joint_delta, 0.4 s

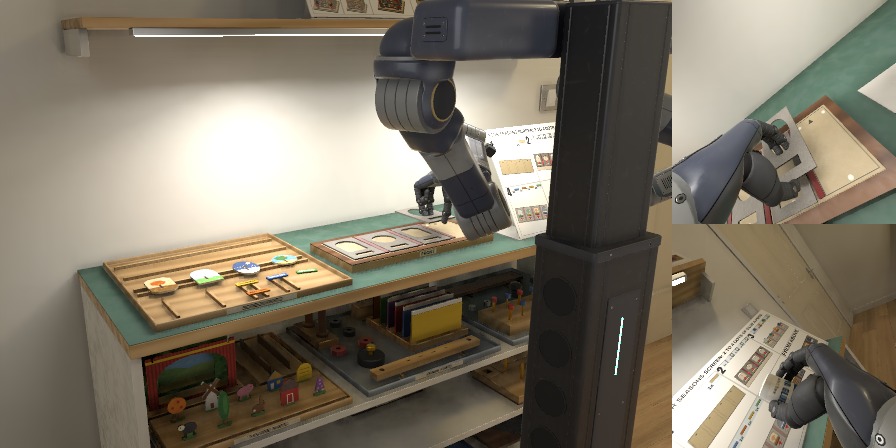R joints -25 -67 53 106 33 18 103, 288 -521 1003, 96 20 -17, 20 -98 0, 31, tips 15 21 124, 24 67 125, 6 68 125, -10 42 58, -21 41 53. L joints -75 46 38 67 -50 -75 39, 465 -179 912, 0 0 -100, -100 0 0, 44, tips 15 -16 124, 24 -75 125, 6 -75 125, -10 -41 58, -21 -41 52. Torso joints 628. Base. Camera -711 851 1337, 82 -51 -28, -53 -85 -1

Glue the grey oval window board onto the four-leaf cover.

R501500500501500500500485t500508498i499496500m500496499r500500500l500500500 L486545482370452531609485t500492500i500504499m500504499r500500500l500500500 B500500500
